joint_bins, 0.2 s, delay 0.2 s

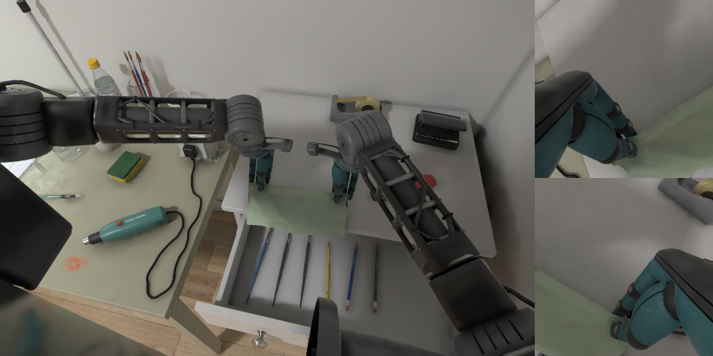R joints 19 29 -35 95 26 -81 33, 490 -193 907, -36 1 -93, 93 1 -36, 0, tips 15 34 124, 21 47 125, 4 45 125, -13 47 121. L joints 57 15 -89 80 45 -73 72, 486 -16 909, -37 1 -93, -93 0 37, 0, tips 15 -37 125, 22 -50 126, 4 -50 126, -12 -47 122. Torso joints 599. Base. Camera 70 -158 1523, 57 17 -80, 22 -97 -5

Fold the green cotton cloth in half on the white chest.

145 115 127 94 130 135 117 0 128 128 128 128 128 128 128 128 128 128 128 128 129 110 135 84 141 138 100 0 128 128 128 128 128 128 128 128 128 128 128 128 128 128 128 128
